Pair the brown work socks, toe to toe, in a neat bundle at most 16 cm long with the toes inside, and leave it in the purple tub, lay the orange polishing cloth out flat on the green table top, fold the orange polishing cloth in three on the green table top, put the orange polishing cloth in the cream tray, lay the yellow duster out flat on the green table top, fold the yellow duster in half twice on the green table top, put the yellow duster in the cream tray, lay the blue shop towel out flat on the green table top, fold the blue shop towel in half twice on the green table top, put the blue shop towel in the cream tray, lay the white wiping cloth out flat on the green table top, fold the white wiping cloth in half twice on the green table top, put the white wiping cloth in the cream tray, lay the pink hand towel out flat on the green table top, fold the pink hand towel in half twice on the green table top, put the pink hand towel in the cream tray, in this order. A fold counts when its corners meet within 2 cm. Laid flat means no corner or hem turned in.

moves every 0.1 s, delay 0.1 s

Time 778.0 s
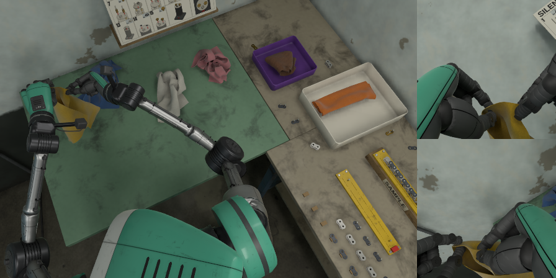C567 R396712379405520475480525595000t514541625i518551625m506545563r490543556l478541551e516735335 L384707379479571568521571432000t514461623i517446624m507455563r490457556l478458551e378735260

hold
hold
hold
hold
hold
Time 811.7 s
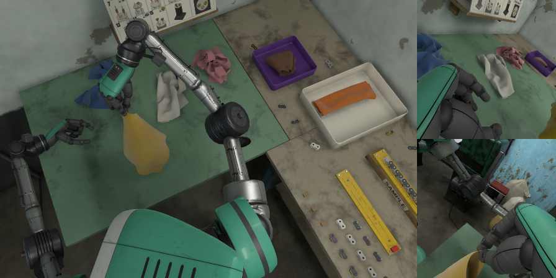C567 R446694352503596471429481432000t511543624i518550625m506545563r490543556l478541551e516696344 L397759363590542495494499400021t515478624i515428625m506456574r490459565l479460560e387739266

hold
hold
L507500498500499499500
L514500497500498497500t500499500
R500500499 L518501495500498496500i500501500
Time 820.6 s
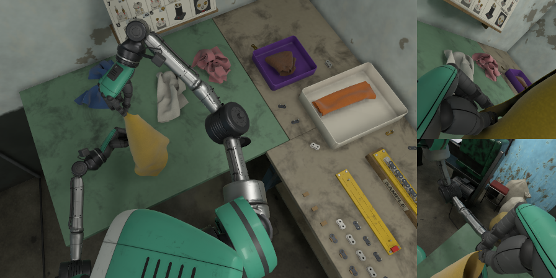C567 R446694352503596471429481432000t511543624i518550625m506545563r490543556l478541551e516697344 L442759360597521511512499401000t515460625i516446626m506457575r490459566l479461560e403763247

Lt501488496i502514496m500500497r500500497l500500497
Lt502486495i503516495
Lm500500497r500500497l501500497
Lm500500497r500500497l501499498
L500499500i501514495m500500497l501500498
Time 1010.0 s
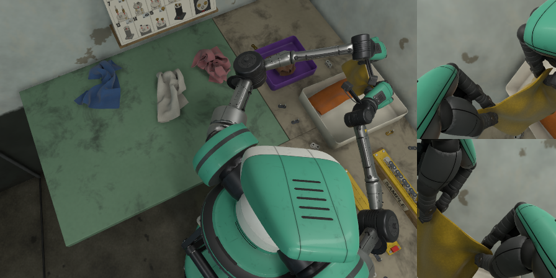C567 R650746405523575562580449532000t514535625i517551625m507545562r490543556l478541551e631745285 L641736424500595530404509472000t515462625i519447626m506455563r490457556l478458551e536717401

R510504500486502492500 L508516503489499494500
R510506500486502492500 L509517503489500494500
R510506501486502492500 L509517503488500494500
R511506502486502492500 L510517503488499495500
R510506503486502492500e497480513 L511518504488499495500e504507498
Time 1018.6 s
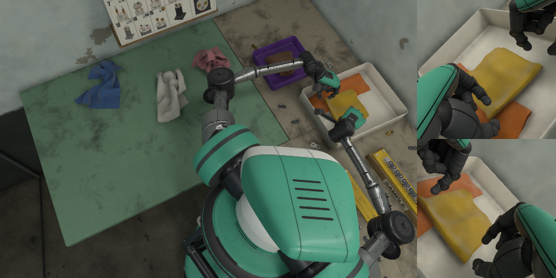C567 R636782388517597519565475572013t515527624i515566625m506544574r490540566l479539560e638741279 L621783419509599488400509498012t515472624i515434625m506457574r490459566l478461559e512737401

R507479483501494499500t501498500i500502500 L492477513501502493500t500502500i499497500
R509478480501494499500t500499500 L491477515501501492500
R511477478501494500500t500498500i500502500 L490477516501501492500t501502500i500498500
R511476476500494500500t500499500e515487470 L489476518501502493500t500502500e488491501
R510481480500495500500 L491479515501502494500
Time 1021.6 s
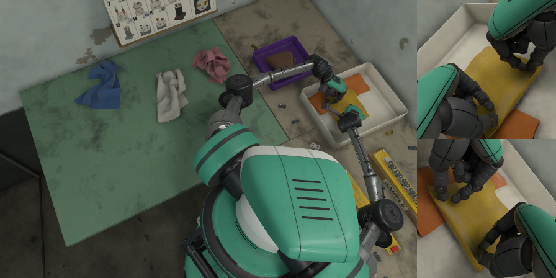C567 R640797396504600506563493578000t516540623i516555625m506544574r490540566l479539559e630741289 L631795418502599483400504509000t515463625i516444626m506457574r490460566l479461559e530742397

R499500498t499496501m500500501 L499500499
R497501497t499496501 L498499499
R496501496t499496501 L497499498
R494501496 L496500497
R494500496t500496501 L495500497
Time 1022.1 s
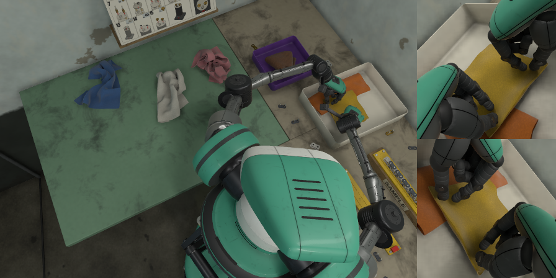C567 R638797394504600506563493578000t515537624i516556625m506544574r490540566l478539560e630741288 L630795417502599483400504509000t515463625i516444626m506457574r490460566l479461559e528742397

R494500496t500497501 L495500497
R495500496 L497499497
R496500497t500498501 L498500498
R498501498t500499501
hold
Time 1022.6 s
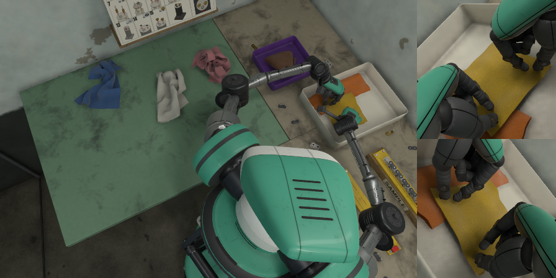C567 R636797393504600506563493578000t515536625i516556625m506544574r490540566l478539560e631742287 L628795416502599483400504509000t515463625i516444626m506457574r490460566l479461559e526742398

L500499500
hold
Rt500499500
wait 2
R500499500 L500498500
R501497501 L500497500
R501494501 L500495500
R501492501t500499500 L500494500e499495503
R500490500t500500499e504493500 L500491500
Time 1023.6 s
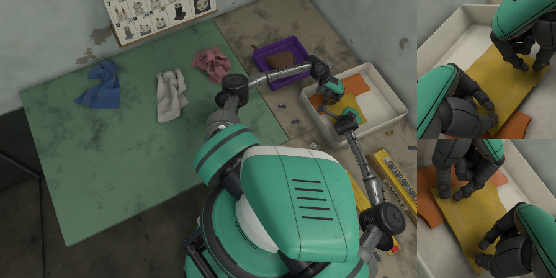C567 R636795393504600506563493578000t515536625i516556625m506544574r490540566l478539560e631742287 L628794416502599483400504509000t515463625i516444626m506457574r490460566l479461559e526741398

R501488499t500498499i499504500 L500490501t500502500i499497500
R501485497502499498500t500498500 L498486502500499497500t500503500
R501484493504498497500t500497500i499504500 L495485504501498494500t500502500
R503480487506497495500t500496500i499504500 L490480508502497492500t500505500i500495500
R505475481506497495500 L486475511502497492500t500502500i500498500
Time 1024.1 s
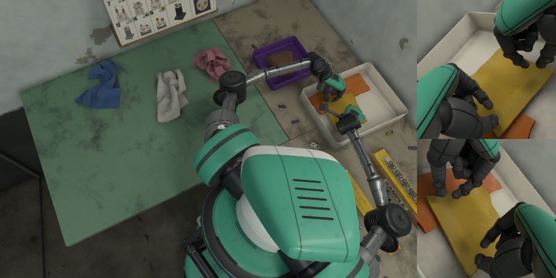C567 R637789392507599509561488578003t515534624i516560625m506544575r490540566l478539560e636739282 L627788417508598484401509507002t515465625i516441625m506456575r490460566l479461559e520739400

R507471476506498496500t500494500i499506500 L482471515502497492500t500506500i499494500
R508467473506498496500t500497500i499504500 L479469518502497493500t500502500i499498500
R509465470506497496500t501494500i500507500e520489465 L477466521502497493500t500507500i499493500
R509466469505497496500 L478466521501498493500i500494500
R506477479 L485478514501499495500
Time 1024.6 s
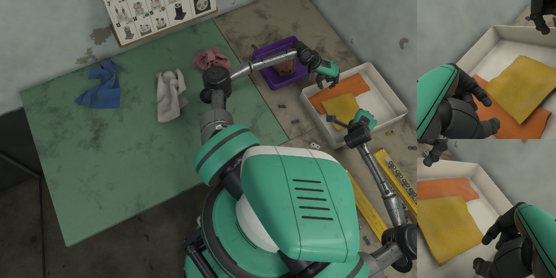C567 R641773379514597521556474579014t515527624i515567625m506544575r490540566l478539560e646735265 L618772426521597489402522502012t515473625i515434625m506456575r490460566l479461559e506734402

R503490492501500499500t500499500 L494491506
R500499500
hold
hold
R497507512497501502500t500503500i500497500 L509507492498502504500t500498500i500501500
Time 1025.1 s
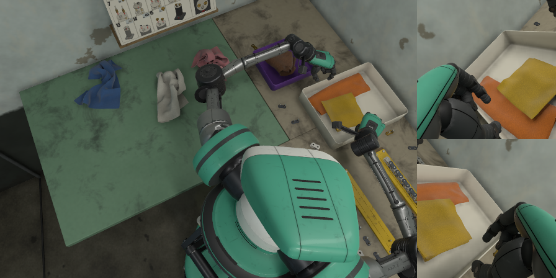C567 R642769376516596523555472579017t515525624i515569625m506544575r490540566l478539560e647735263 L616768429524596490403525502017t515475625i515431625m506456575r490460566l479461559e505734402

R495514524494501505500t500504500 L518515485497503507500t500493499i500506499m500500498r500500499l500500499
R494519531492502506500t500504500i500497500 L524520482496504509500t500497500i500502500m500500499r500499500l501500500
R495518529492503506500t500504500i500497500 L522520485497504509500t500495500i500504500m500500501r500499500
R495517525492503506500i500497500 L519518486497504509500i500503500m500500501r500500501l500500501e532500498
R495516521492502506500t500503500i500497500 L515517487497504509500t500496500i500504500
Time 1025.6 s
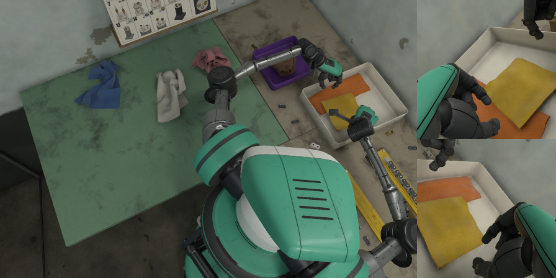C567 R640777387508599511560486579010t516530624i516566625m506544574r490540566l478539560e639735280 L624776422511598483401513507009t515470624i516435625m506457574r490459566l479461559e520736401

R496516516493502506500t500503500i500497500 L511516490497504509500t500496500i500504500
R496517512493502505500t500503500i500497500 L508517493497504509500t500496500i500504500
R497518507496502503500t499503500i500496500 L505516496t500496500i500505500
R497518505t499503500i500496500e493502507 L502516497499501502500t500499500i500501500r500500499
R497518502500500500500t499503500i500496500 L500516497t500495498i501505498m500500499r500500498l500500499
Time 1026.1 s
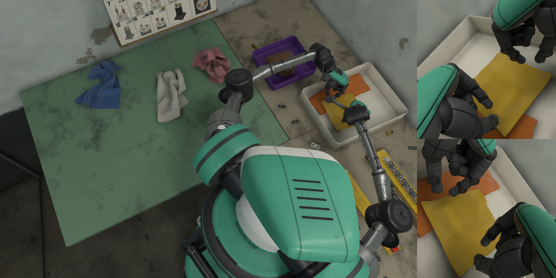C567 R638786393500600500563500578003t515534624i516561625m506544574r490540566l478539560e632736289 L628785418498598478401500512000t515464624i516442625m506457574r490460567l478461560e530737399

R496516501t501500500i500499500 L500515497t500499500i500502500m500499500r500500499l501500500
R496515500t501505499i501495499m500500499r500500499l500500499 L500514498t500498500i500502500m500500499
R497513500t500501500i500499500m500500499r500500501l501500500 L500511499t501495499i501505499m500500498r500500498l500500498
R499511500t500502500i500498500r500501500 L500510500t500501500i500500501m500500501r500500501l499500500
R499509500t500505498i501495498m500500498r500500498l500500499 L499509500l500500501
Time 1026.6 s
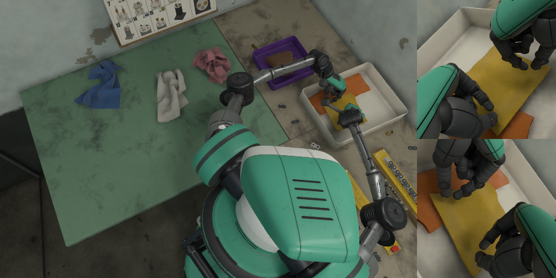C567 R636793394500600500562500578000t515538624i516556625m506544574r490540566l479539559e630739290 L628792417498598478401500512000t516459623i517446624m506456573r490460564l479461558e531740398

R500506500t499500500i500499500m500500501r499500500l500499500 L499507500
R500505500t500503499i500497499m499500500r500500499l500500499 L500504499
Rt501506498i501494498m500500497r500500497l500500498
Rt500498501i500502501m500500501r500500501l500500501
R499499499t500499500i500501500m500500501r500500501l500500501 L498500499
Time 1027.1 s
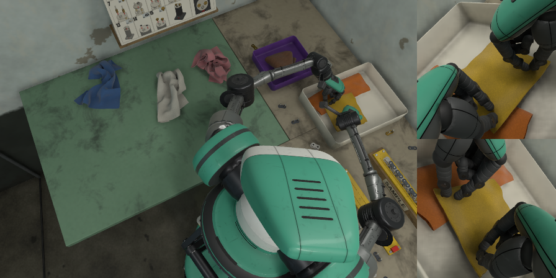C567 R636796394500600500562500578000t515541623i517553624m506544572r490540563l479539558e630740290 L628795417498598478401500512000t515463624i516444626m506456575r490460566l479461560e531741397

R497499498t500504499i500496499m500500499r500501500l500500499 L497500499
R494500497t500498501i499502501m500500501r500500501l500500501 L495500498
R493500496 L495499497
R494500496 L494499497
R495499497i500501500 L496499498
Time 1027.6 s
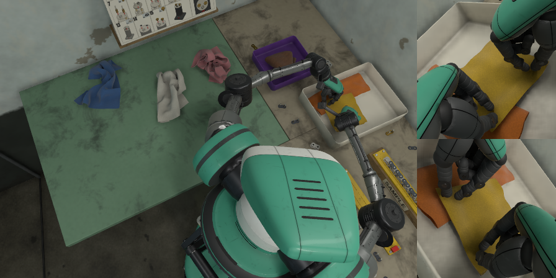C567 R634796393500600500563500578000t515538624i516556626m506543574r490540566l478539560e631740289 L626795416498598478401501512000t515463624i516444626m506456575r490460566l479461560e528741398

R497497499l501500500 L497497498
R499494500 L499494499
R500490500 L499490500
R499486500501500500500t500497500i500503500 L499486500t500502500i500498499
R500483497503499498500 L497483501502499497500t500503500i500497499
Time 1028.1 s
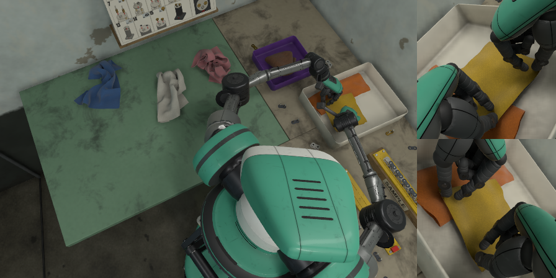C567 R633794392500600500562500578000t515537624i516556625m506544574r490540566l479539560e631739288 L625792416498598478401501512000t515463624i516444626m506456575r490460566l479461560e526740399

R502481493506498495500 L495482503503497493500
R506478487507498494500t500495500i499505500e519494479 L491480507503496491500t500505500i499495500
R508475482508498494500t500497500i499503500 L489476511503496491500e473492506
R512472477508498494500t500494500i499507500 L487472516503496491500t500506500i499493500
R514470474508497494500t500498500i499502500 L486469519504495491500t500503500i499497500
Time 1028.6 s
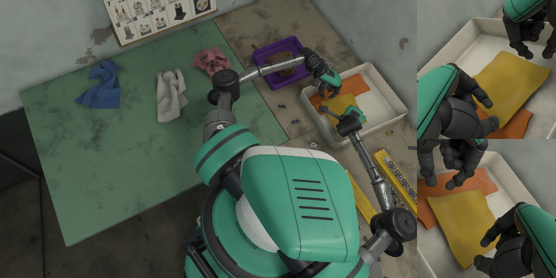C567 R636783387508599511560486579006t515532624i516561625m506544574r490540566l479539560e640737277 L622782419511598483401512507007t515469624i515438625m506456575r490460566l479461560e514737401

R516467471507497494500t500493500i499507500 L484468521503495491500t500506500i500493500
R516466471507497495500i500505500 L483468522503496491500
R510477480504499497500 L488479515502498494500
R504491491i500502500 L495492506
R500500500500500500500
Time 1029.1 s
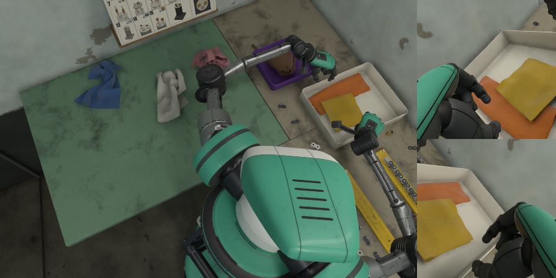C567 R642769375516596523555472579017t515525624i515569625m506544574r490540566l479539560e647734263 L616768428525596490403525502017t515475624i515431625m506456575r490460566l479461560e505734402

R501501501
hold
B500500502
B498502507
B496504514
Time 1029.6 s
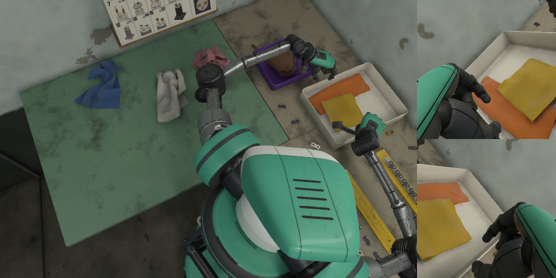C567 R642769376516596523555472579017t515524624i515569625m506544574r490540566l479539560e647734264 L615768429524596490403525502017t515475624i515430625m506456575r490460566l479461560e504734401

B493506522
B491507531
B488510539
B486511546
B484513553
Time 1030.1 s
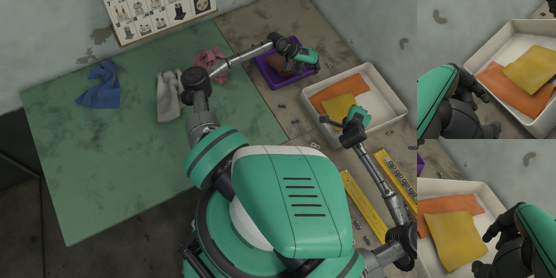C567 R627769386513596524547472584017t515524624i515569625m506544574r490540566l479539560e642734277 L595768436525596492403525492017t515475624i515430625m506456575r490460566l479461560e484734397

B482514560
B480516566
B478517571
B476518576
B475519580
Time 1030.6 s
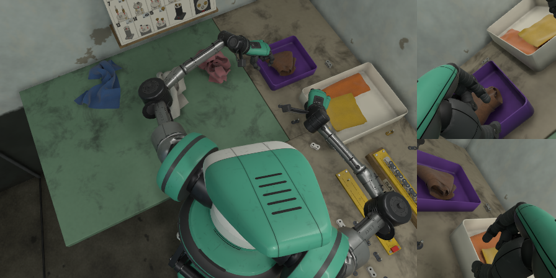C567 R589769403507596527527472592017t515524624i515569625m506544574r490540566l479539560e627734300 L546768445526596498408525471017t515475624i515430625m506456575r490460566l479461560e446734381

B474520584
B473520586
B472520589
B471521590
B471521591
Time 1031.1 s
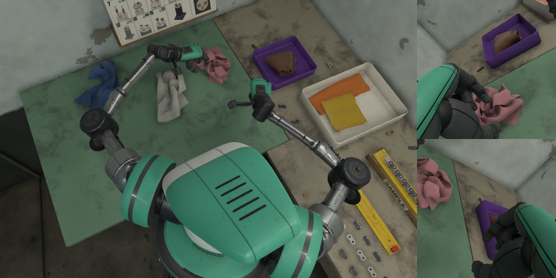C567 R534769411499596527498473596017t515524624i515569625m506544574r490540566l479539560e600734325 L481769438526596506420525445017t515475624i515430625m506456575r490460566l479461560e403734347

B472521590
B472521590
B473521588
B473520585
B475519582
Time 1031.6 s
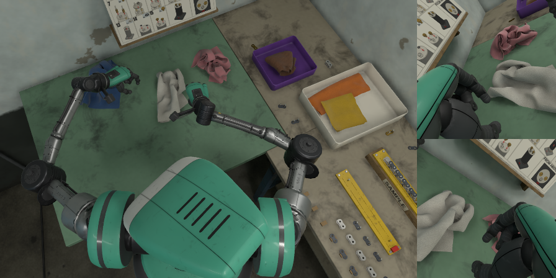C567 R476769402491596526469472591017t515524624i515569625m506544574r490540566l479539560e566734340 L417769412523596513441525423017t515475624i515430625m506456575r490460566l479461560e372734301

B475518578
B477517574
B479516569
B481515563
B483514556
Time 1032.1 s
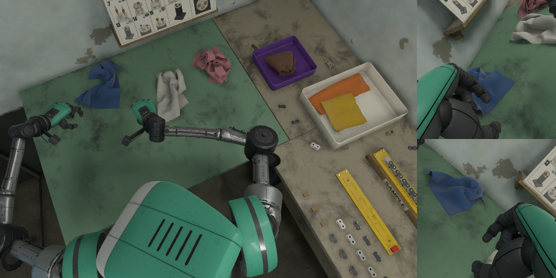C567 R433769381484596523446472580017t515524624i515569625m506544574r490540566l479539560e537734345 L373768375519596519463525410017t515475624i515430625m506456575r490460566l479461560e358734258

B485513550
B487511543
B489508535
B492506527
B494505519
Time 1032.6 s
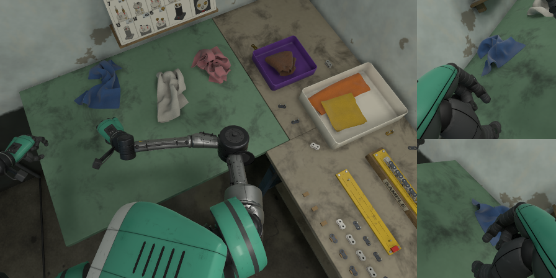C567 R410769363481596520434472570017t515524624i515569625m506544574r490540566l479539560e520734344 L352768348516596522478525406017t515475624i515430625m506456575r490460566l479461560e355734233

B497503511
hold
hold
hold
hold
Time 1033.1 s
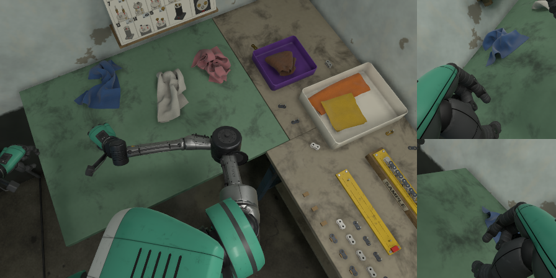C567 R406769360480596520433472568017t515524624i515569625m506544574r490540566l479539560e517734344 L349768343515596522480525405017t515475624i515430625m506456575r490460566l479461560e355734230

hold
hold
R500499500 L500499500
Re500502502 Le499503500
Re499505503 L500498500e498505500
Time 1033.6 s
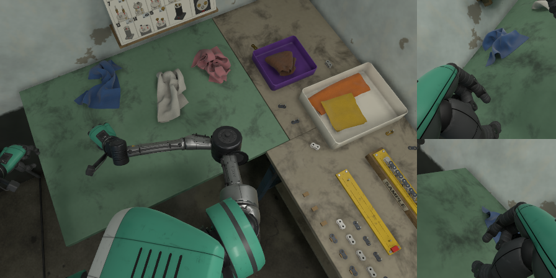C567 R406769360480596520433472568017t515524624i515569625m506544574r490540566l479539560e517734344 L349768343515596522480525405017t515475624i515430625m506456575r490460566l479461560e355734230

R500499500e499509505 Le497508500
R500497500e498509506 Le496509500
Re498512507 Le496512500
Re497513507 L501498500e495514500
R500498500e496515508 Le495515501
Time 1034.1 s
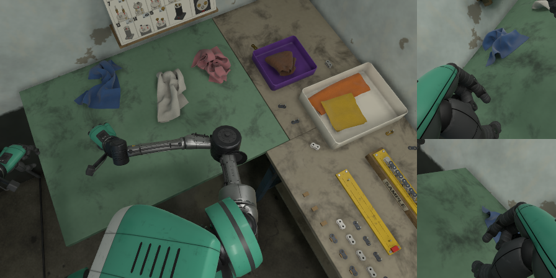C567 R406769360480596520433472569017t515524624i515569625m506544574r490540566l479539560e516740347 L349768344515596522480525405017t515475624i515430625m506456575r490460566l479461560e353739230

Re496516509 Le495517502
Re495516509 L500498500e495518502
Re495516509 Le495518503
Re494516509 Le495517503
Re494516509 Le495518504
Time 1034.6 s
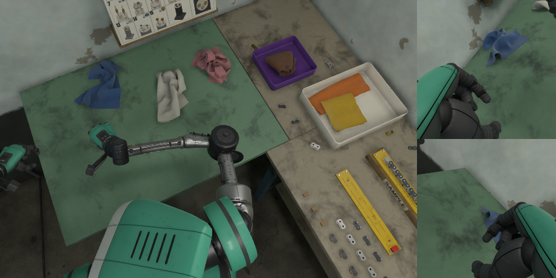C567 R406769360480596520433472569017t515524624i515569625m506544574r490540566l479539560e514748351 L349768343515596522480525405017t515475624i515430625m506456575r490460566l479461560e351748231

Re493516509 L500499500e495518504
Re493516509 L500500500e495518505
R500500500e493515509 Le495517505
R500500499e494512507 L500500500e496515504
Re495509505 Le497512504
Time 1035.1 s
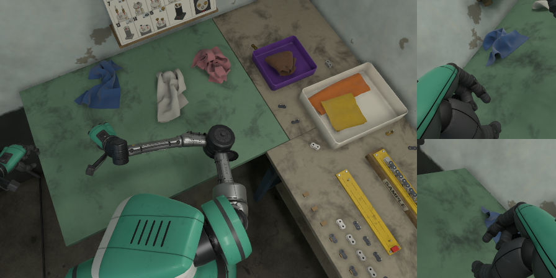C567 R406769360480596520433472568017t515524624i515569625m506544574r490540566l479539560e511756355 L349768344515596522480525405017t515475624i515430625m506456575r490460566l479461560e348757233

R500500500e496507504 Le498508503
L501501499
hold
L500500500
hold
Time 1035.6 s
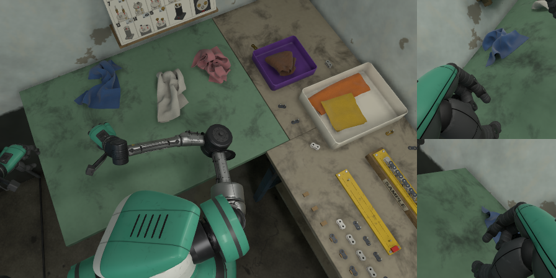C567 R406769360480596520433472568017t515524624i515569625m506544574r490540566l479539560e510758356 L349768344515596522480525405017t515475624i515430625m506456575r490460566l479461560e348759234

hold
hold
hold
R502500517501499501500 L506501521503497501500
R503501534502498502500 L513501542506494501500
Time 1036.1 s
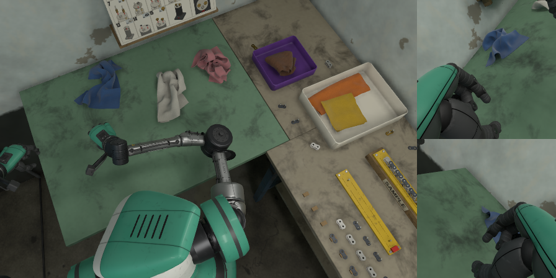C567 R406769360480596520432472568017t515524624i515569625m506544574r490540566l479539560e510758357 L349768344515596522481525405017t515475624i515430625m506456575r490460566l479461560e348759235

R503503545503498503500 L517502555507492501500
R503504543503498504500 L516503554508492502500
R502503539503498504500 L514503551509492502500
R502503537503498504500 L514503547509491502500
R502505535504498504500 L514504545509491502500
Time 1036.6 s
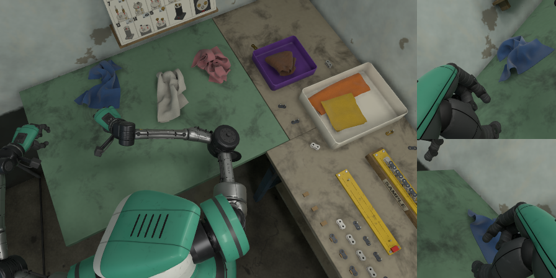C567 R407770381475594523432466564017t515524624i515569625m506544574r490540566l479539560e517761357 L356769370509593536492536407017t515475624i515430625m506456575r490460566l479461560e351764253

R502507534504498504500e509503500 L513505544508492502500
R501508532503498504500 L511507542508492502500
R500508530503498504500 L510506540509491502500
R499509528503498504500 L510507538509491503500
R499509526503499503500 L510507536509492502500
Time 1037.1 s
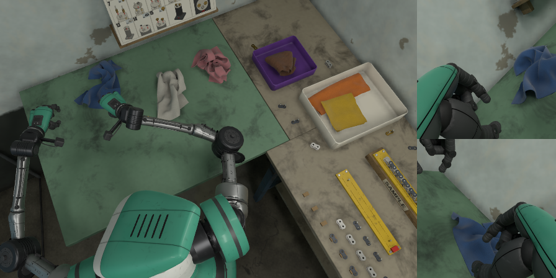C567 R407773398468591527432458560017t515524624i515569625m506544574r490540566l479539560e520763356 L361772391500587549504548413017t515475624i515430625m506456575r490460566l479461560e357767268

R498509524503498503500 L508509534508492502500
R497510522504498504500 L506510532508491502500
R497511520504498504500 L505510529508491502500
R497511519503498504500 L504510527509491502500
R496510517503498503500 L503510525509492502500
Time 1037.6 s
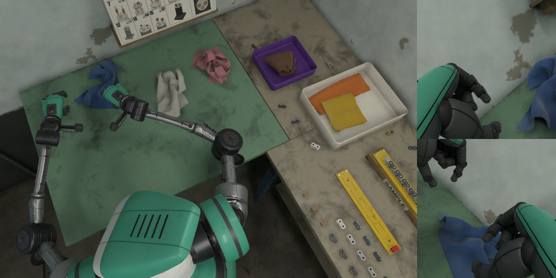C567 R405778410462587531432451555017t515524624i515569625m506544574r490540566l479539560e519766356 L363776408490580559514560421017t515475624i515430625m506456575r490460566l479461560e367773279

R495512514503498503500 L502511523508492502500
R494513513 L501513521
R494514512 L500515519503497501500
R494515511e491501499 L499517517501499501500
R493517509 L499519515
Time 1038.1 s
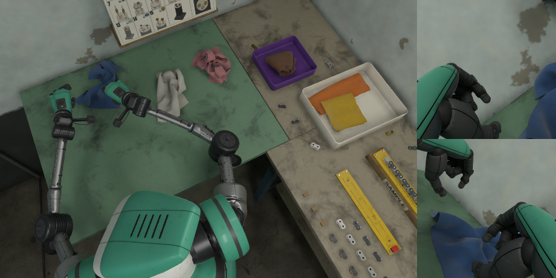C567 R402785417459585532433447552017t515524624i515569625m506544574r490540566l479539560e515768355 L363782419483574565519567428017t515475624i515430625m506456575r490460566l479461560e376776287

R493518507 L498520513
R493519504 L498521511
R496513503 L499514507
L500505502
hold
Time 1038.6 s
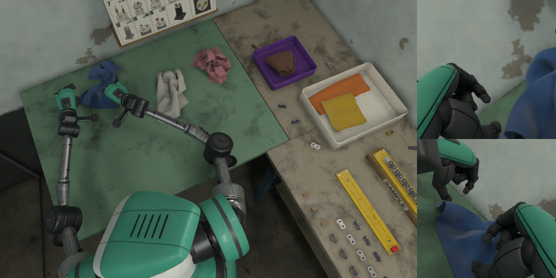C567 R399793420459585532433448552017t515524624i515569625m506544574r490540566l479539560e511770354 L363791425483575564519567428017t515475624i515430625m506456575r490460566l479461560e382775292

hold
hold
hold
R500502501 L500504501
R500505502 L501507502
